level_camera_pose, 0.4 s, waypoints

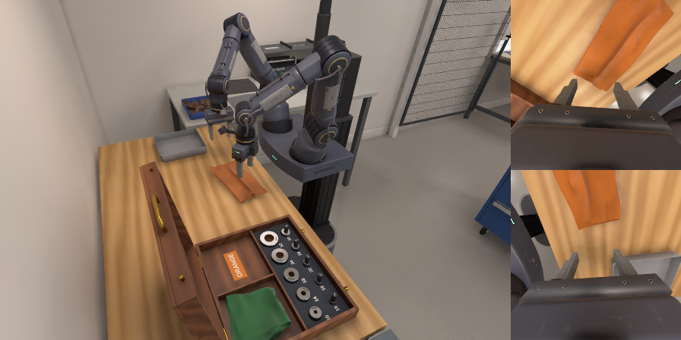R -136 645 1105, 0 100 0, -92 0 -38, 66. L -24 656 884, 0 100 0, 44 0 90, 69. Base. Camera 772, 1 60 80, 100 -2 0
R466661526500600500408500462066 L494664471500600500544500590069 B500500500

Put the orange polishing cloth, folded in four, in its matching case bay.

R462660536500600500404500471066 L490669478500600500500500600069
